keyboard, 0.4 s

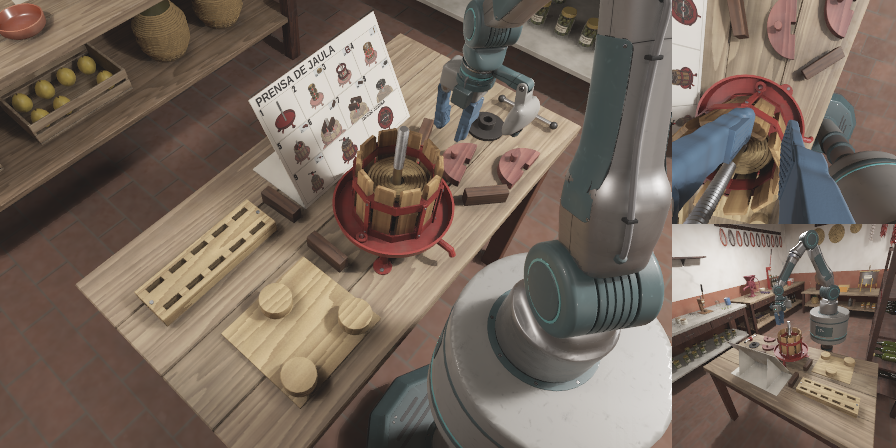R 244 759 727, -2 100 -1, 73 1 -68, 32. Base. Camera 1029, 0 83 55, 100 1 0

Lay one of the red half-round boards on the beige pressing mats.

> d5 f1 w12 e12 j1
